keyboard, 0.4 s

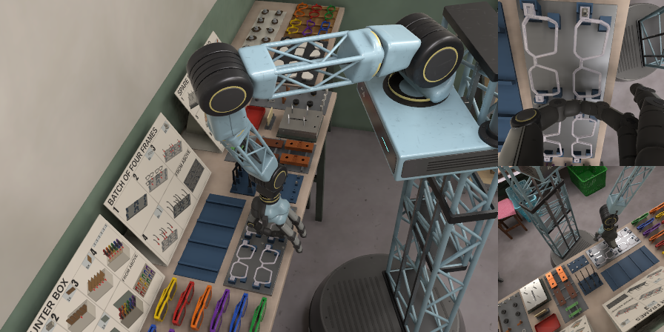R -19 1349 1037, 0 100 0, 96 0 -28, 0, tips 0 -12 158, 30 95 176, 0 7 160, -30 95 176. Camera 1390, -5 71 71, 100 7 0

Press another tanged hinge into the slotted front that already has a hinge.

> f3
